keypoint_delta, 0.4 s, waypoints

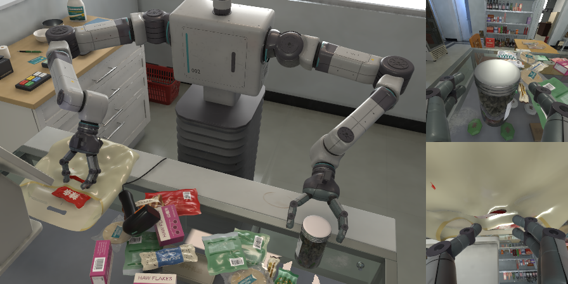R -388 797 819, -21 79 -58, 94 0 -33, 50, tips 0 -34 145, 12 33 147, -12 33 147. L 273 729 598, -27 31 -91, -96 0 29, 104, tips 0 61 145, 12 -60 147, -12 -60 147. Camera 1785, 2 61 79, 100 -3 0

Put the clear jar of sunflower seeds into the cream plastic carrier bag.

R500509501496499501504499498t500500501i500500500m500500500 L495506485496500500505500498t500500500i500500500m500500500
